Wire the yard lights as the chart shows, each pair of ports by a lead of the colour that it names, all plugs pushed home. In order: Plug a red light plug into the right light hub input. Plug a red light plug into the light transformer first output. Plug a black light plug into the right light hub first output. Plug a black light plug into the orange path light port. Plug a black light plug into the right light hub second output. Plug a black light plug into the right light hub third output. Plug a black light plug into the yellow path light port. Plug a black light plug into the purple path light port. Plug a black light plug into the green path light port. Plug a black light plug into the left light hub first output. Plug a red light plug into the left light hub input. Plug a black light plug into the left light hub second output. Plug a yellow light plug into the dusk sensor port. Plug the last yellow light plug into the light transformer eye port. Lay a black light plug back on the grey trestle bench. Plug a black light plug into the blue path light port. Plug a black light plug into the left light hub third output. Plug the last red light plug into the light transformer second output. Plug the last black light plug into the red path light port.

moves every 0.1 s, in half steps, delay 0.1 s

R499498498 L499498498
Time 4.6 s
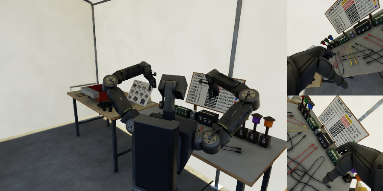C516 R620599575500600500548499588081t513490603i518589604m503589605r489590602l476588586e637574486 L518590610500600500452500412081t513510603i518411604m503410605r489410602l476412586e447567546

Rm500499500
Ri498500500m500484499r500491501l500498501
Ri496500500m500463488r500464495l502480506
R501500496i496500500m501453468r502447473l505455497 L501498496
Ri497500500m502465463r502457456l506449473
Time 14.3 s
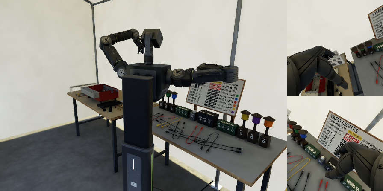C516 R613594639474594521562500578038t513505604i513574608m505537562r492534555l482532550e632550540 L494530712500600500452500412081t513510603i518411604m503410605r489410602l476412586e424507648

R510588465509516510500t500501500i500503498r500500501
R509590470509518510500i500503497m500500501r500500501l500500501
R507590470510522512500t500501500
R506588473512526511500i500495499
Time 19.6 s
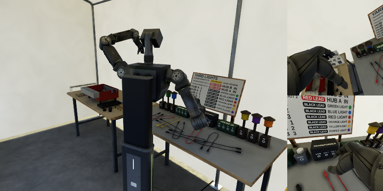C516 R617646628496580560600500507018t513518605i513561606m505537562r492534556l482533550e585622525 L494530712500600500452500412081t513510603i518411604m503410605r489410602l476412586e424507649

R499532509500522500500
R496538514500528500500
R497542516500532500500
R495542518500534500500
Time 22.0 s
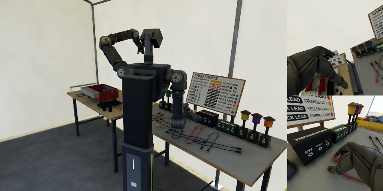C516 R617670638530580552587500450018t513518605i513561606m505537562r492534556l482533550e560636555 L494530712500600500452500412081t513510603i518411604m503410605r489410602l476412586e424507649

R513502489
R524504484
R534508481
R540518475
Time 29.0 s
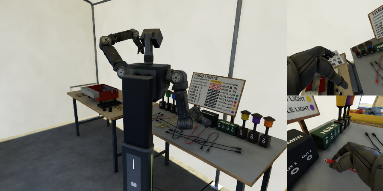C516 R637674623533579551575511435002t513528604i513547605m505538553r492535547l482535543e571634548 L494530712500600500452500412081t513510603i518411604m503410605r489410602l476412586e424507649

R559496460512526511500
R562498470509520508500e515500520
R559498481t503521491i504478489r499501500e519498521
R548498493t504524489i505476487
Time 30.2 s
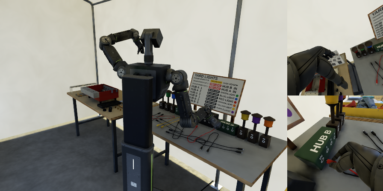C516 R654674616536578551562520424001t513529604i514547605m505538553r491536547l482535543e576633553 L494530712500600500452500412081t513510603i518411604m503410605r489410602l476412586e424507649

Rt506533481
Rt506534481i508467478
Rt506534480i508466476
Rt505531481i507470477
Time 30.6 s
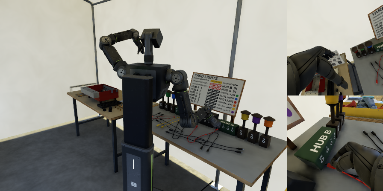C516 R654674616536578551562520424000t513535602i515540603m505538553r491536547l482535543e576634553 L494530712500600500452500412081t513510603i518411604m503410605r489410602l476412586e424507649

R500500500t509532478i508468474
R499500498t504490507i497515509m500499509r500498509l501498507
Ri495520513m500498510
Ri496518511
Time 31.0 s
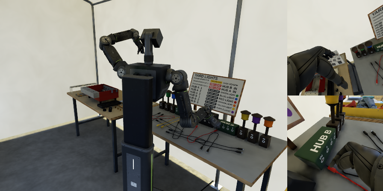C516 R654674616536578551562520424000t509548596i518524594m505538554r491535549l482534544e576634553 L494530712500600500452500412081t513510603i518411604m503410605r489410602l476412586e424507649

R499498498t504493504l500500502
Rt504493503
Rt503494502i499508503
R498502501497504499500t505489503i498513504
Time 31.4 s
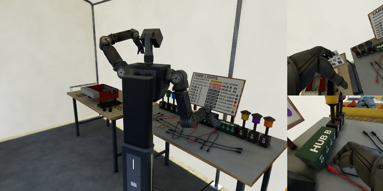C516 R654674616536578551562520424000t507543601i516533602m505537562r491534556l482533550e576634553 L494530712500600500452500412081t513510603i518411604m503410605r489410602l476412586e424507649

R496508501494508495500t506481504i497521504
R494512506491512492500t506478504i497524504
R490514509489516491500
R489518512489518491500t502491500i499509500
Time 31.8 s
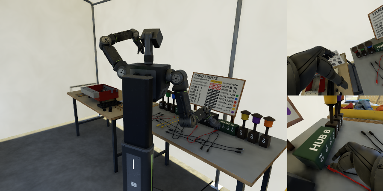C516 R654675617541579546559516421007t512525605i513553605m505537563r491534556l482533550e576634555 L494530712500600500452500412081t513510603i518411604m503410605r489410602l476412586e424507649

R488518510487518492500
R490516509489514493500
R493510504492510494500
R496506501
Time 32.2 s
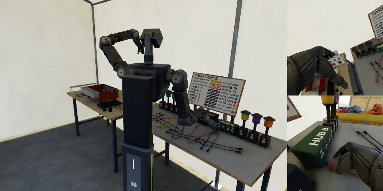C516 R652679619549580535551507414015t513520604i513558605m505537563r491534556l482533550e574634563 L494530712500600500452500412081t513510603i518411604m503410605r489410602l476412586e424507649

hold
hold
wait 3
R501502497
R503506497
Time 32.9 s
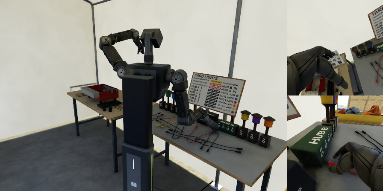C516 R652679619550580534550506414015t513520604i513558605m505537563r491534556l482533550e574634564 L494530712500600500452500412081t513510603i518411604m503410605r489410602l476412586e424507649

R504508499500502500500
R502508499
R499508498
R499508496
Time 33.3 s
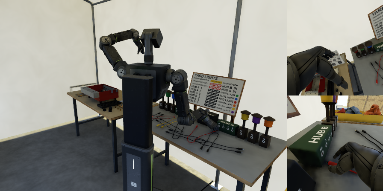C516 R653680619550580534549506413015t513520604i513558605m505537563r491534556l482533550e574634564 L494530712500600500452500412081t513510603i518411604m503410605r489410602l476412586e424507649

R499508496
R499508498
R499508498
R499508498
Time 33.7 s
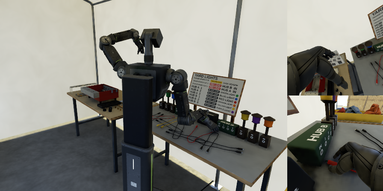C516 R653682619550580534549506413015t513520604i513558605m505537563r491534556l482533550e574634564 L494530712500600500452500412081t513510603i518411604m503410605r489410602l476412586e424507649

R499508498
R499508498
R499506498
R499498498
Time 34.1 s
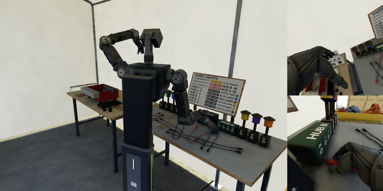C516 R653683619550580534549505413014t513520604i513558605m505537563r491534556l482533550e574634565 L494530712500600500452500412081t513510603i518411604m503410605r489410602l476412586e424507649

hold
Ri499501500
hold
hold
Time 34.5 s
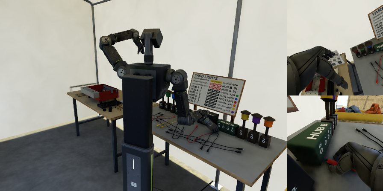C516 R653683619550580534549506413015t513520604i513558605m505537563r491534556l482533550e574634565 L494530712500600500452500412081t513510603i518411604m503410605r489410602l476412586e424507649

hold
R499502498
R499504498
hold
hold
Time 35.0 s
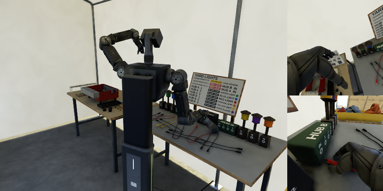C516 R652683618550580534549505413015t513520604i513558605m505537563r491534556l482533550e574634565 L494530712500600500452500412081t513510603i518411604m503410605r489410602l476412586e424507649

R502504499i500500501
hold
Ri500501501
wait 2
Rt500504500i500495500
Ri500494500
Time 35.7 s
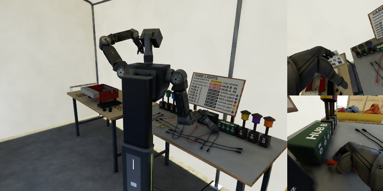C516 R652683618551580533549505413014t513520604i513558606m505537563r491534556l482533550e574634565 L494530712500600500452500412081t513510603i518411604m503410605r489410602l476412586e424507649

Rt500504500
Rt500504500i500493499
Ri500493499
Rt500504500i500493499
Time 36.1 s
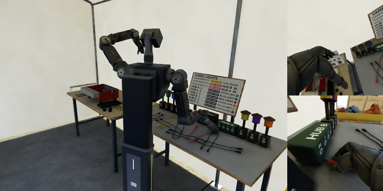C516 R653683618551580533549505413006t513525604i513552606m505537563r491534556l482533550e574634565 L494530712500600500452500412081t513510603i518411604m503410605r489410602l476412586e424507649

Rt500504500i500495500
Rt500501500i500498500
Rt501505498i501494497m500500499r500500499l500500499
Rt501510497i502490496m500500497r500500497l500500498
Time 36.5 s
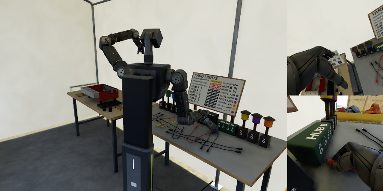C516 R653683618551580534549505413004t513526605i513549606m505537562r491534556l482533550e574634565 L494530712500600500452500412081t513510603i518411604m503410605r489410602l476412586e424507649

hold
Rt501510497i501491497m500500497l501500498
Rm500500497r500500498l501501498
R499502498r500500498
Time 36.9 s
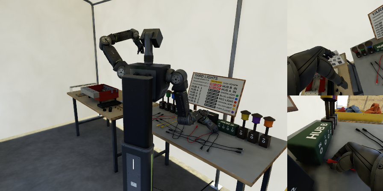C516 R653683619550580534549506413002t513527604i514548605m505537559r491534553l483533547e574634565 L494530712500600500452500412081t513510603i518411604m503410605r489410602l476412586e424507649

Rm500500497r500500498l500500498
Rr500500498l500500498
hold
Rm500500498r500501498l500500498
R499498498
R497492497
R497486497m500501498r500501498l500501499
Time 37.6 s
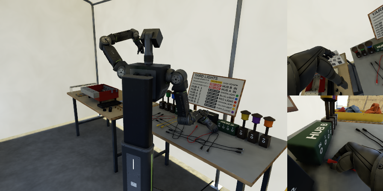C516 R653683619550580534549506413002t513527604i514548605m506537555r491535549l482533544e574634565 L494530712500600500452500412081t513510603i518411604m503410605r489410602l476412586e424507649

R496482495t500506498i501494498
R496484495t500504499i500497499m500501500r500501500l500501500
Rm500499502r500500501l500500502
Rm500499503r500499502
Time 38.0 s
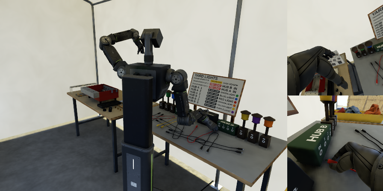C516 R652681618550580534549506413004t513527604i513548605m506538553r491536548l482534543e573634564 L494530712500600500452500412081t513510603i518411604m503410605r489410602l476412586e424507649

hold
hold
hold
hold
Ri501495499m500500501r500500501l501500501
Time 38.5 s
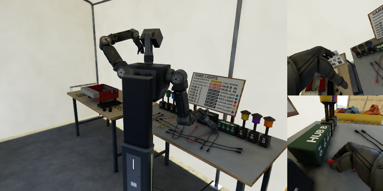C516 R652681618550580534549506413003t513527604i513549605m506537556r491535550l482534545e573634564 L494530712500600500452500412081t513510603i518411604m503410605r489410602l476412586e424507649

hold
Rt501505499
hold
hold
